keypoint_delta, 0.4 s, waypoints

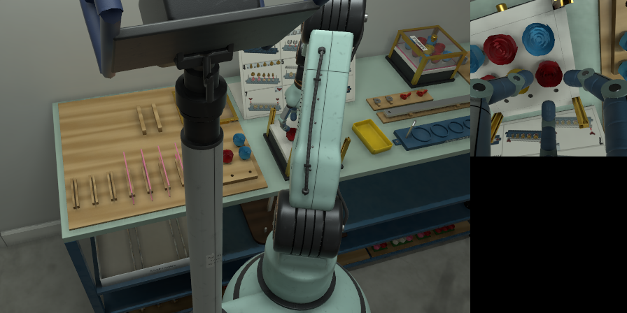R 240 893 915, 0 100 0, -89 0 46, 40, tips 0 -28 146, 24 14 146, -24 14 147. Base. Camera 1030, 5 75 66, 100 -7 0

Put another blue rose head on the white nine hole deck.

R500458499505500497495500503t500498500i503501500m497502500 B500500500
